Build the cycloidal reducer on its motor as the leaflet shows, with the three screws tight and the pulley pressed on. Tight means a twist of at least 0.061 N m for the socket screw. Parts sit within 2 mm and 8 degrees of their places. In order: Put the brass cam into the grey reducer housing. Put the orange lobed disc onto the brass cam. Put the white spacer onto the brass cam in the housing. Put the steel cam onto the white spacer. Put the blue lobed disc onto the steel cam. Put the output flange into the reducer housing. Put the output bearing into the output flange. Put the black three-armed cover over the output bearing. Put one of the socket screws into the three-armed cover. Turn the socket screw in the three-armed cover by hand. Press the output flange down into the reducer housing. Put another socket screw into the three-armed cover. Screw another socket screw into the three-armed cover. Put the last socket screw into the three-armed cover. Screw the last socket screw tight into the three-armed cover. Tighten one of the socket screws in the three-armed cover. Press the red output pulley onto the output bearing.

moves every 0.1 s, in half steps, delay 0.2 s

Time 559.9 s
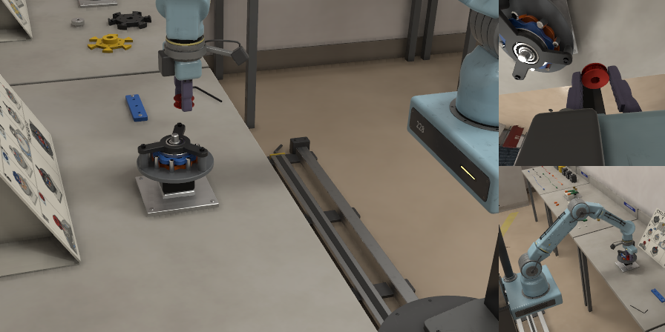C529 R477653571500600501466499594035e544557586

R499492448500490500500
R497500460500494500500
R496504466500496500500
R498504466500496500500
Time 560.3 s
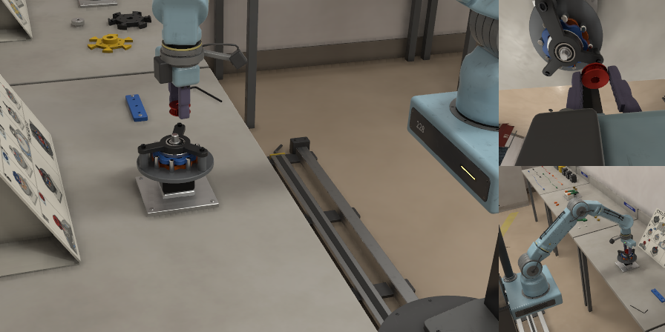C529 R477651558500600501459499591035e545559579

R498504466500496500500
R498504466500496500500
R500508476
R501512490
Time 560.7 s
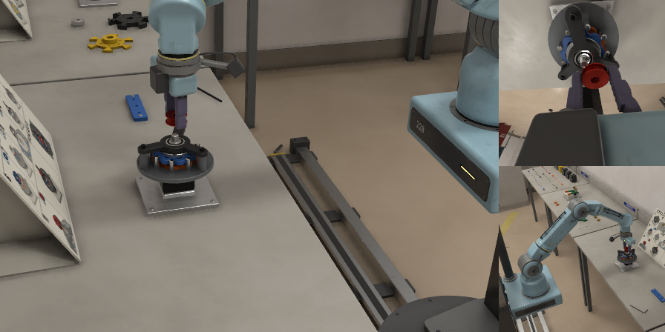C529 R476652552500600501456499590035e544561576

R498512496
R500510496
R500506498
hold
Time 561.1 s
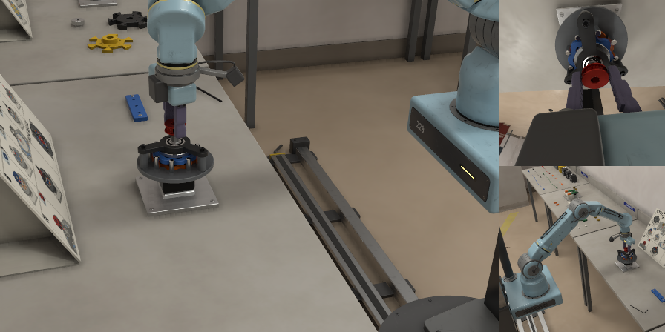C529 R476654549500600501456499590035e543563574

R500500500
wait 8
R498502500
hold
R500502500
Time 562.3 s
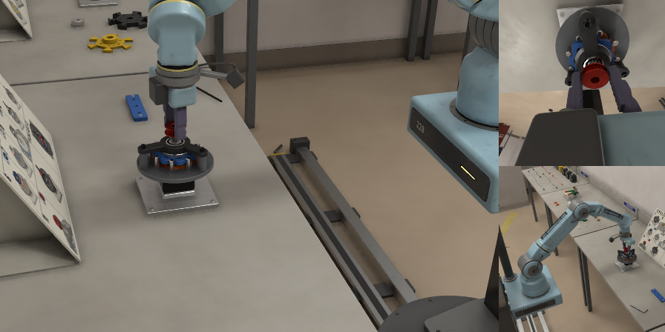C529 R476655549500600501456499590035e543564573

R502502500
R500504500
hold
R500502500
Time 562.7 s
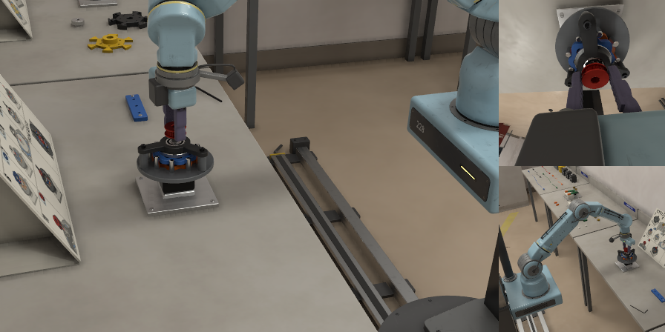C529 R476655549500600501456499590035e543564573

hold
R500502500
hold
R500502500
hold
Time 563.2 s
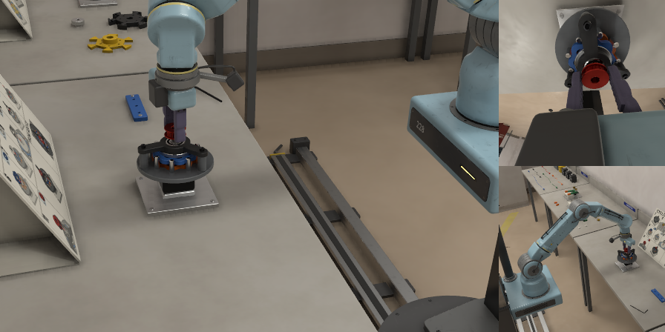C529 R476656549500600501456499590035e543564573

R500502500
hold
R500504500
hold
R500502500
hold
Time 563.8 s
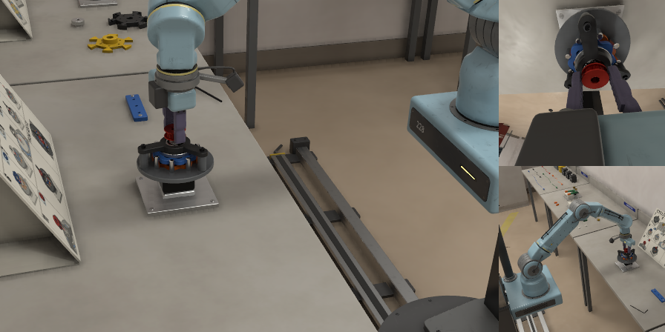C529 R476656549500600501456499590035e542565573

R500502500
hold
R500502498
R500502500
R500504500
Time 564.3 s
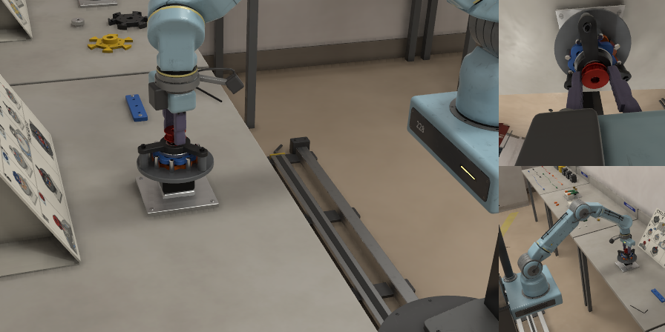C529 R476657549500600501456499590035e542565573

hold
R500502500
R500502500
R500504500
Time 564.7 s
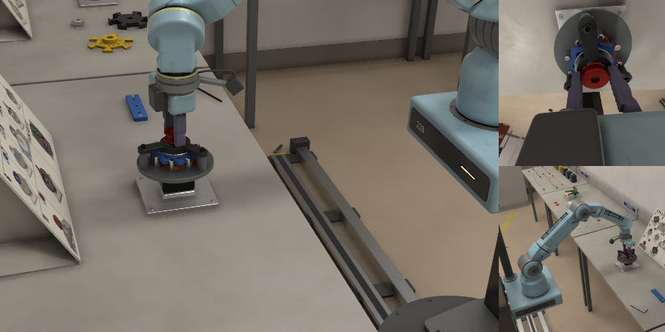C529 R476658549500600501456499590035e542565573

hold
R500502500
hold
hold
